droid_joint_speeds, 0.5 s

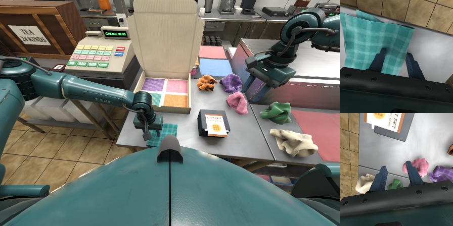R joints 126 61 -124 109 -74 84 -73, 426 -306 203, 0 0 -100, 91 42 0, 44. L joints 89 30 -114 115 -101 66 -99, 359 81 14, -1 -4 -100, 10 99 -4, 47. Torso joints 436. Base. Head 0 52. Camera 104 0 496, 62 0 -79, 0 -100 0

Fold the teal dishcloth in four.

[0.00, 0.00, 0.00, 0.00, 0.00, 0.00, 0.00, 0.60, 0.04, 0.03, -0.04, 0.02, 0.01, -0.04, -0.02, 0.64, -0.002, 0.000, 0.000, 0.000, 0.00, 0.00]
